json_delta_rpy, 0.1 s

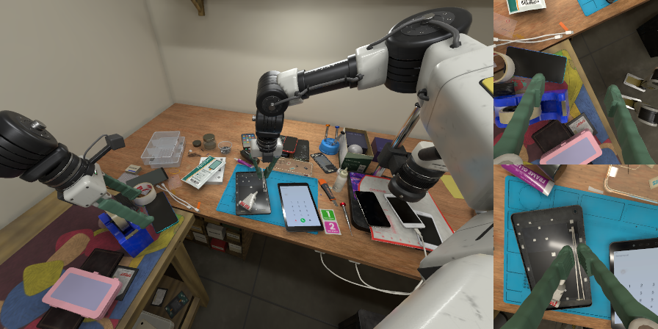R 653 -330 815, 12 -6 -99, -38 -92 1, 6. L 601 70 929, 7 -37 -93, -98 -18 0, 89. Camera 226 -39 1324, 66 -34 -67, -46 -89 0

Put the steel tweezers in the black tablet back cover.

{"right": {"position": {"x": 5.2, "y": 2.2, "z": -0.3}, "rotation": {"roll": 0.1, "pitch": 0.0, "yaw": 0.1}, "grip": 0.06}}
